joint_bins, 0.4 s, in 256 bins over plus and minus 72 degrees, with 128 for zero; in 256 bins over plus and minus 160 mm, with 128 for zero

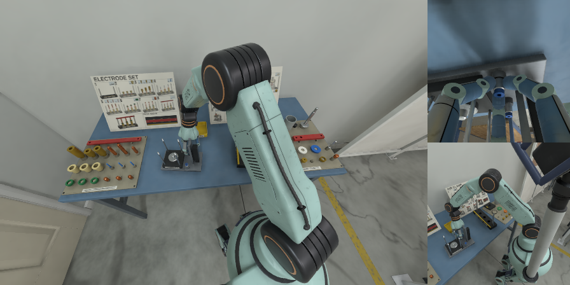R joints -9 36 94 16 57 158, 448 137 902, -26 21 -94, -91 -37 17, 12, tips 0 -13 147, 13 8 147, -12 7 147. Torso joints 280. Base. Head -24 54. Camera 39 181 1520, 53 -24 -81, -41 -91 0

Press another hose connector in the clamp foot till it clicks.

128 128 128 128 128 128 35 128 118 131 137 134 131 119 134 131 128 128 128 128 128 128
